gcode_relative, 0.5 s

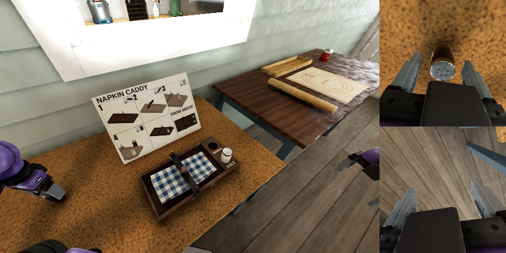R 401 -450 141, 0 1 -100, 91 41 1, 94. L 242 523 61, 0 0 -100, 5 -100 0, 72. Base. Camera 130 14 573, 70 12 -70, 17 -99 0

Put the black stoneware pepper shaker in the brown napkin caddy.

T2 G91 G1 X0.4 Y-0.6 Z-7.6
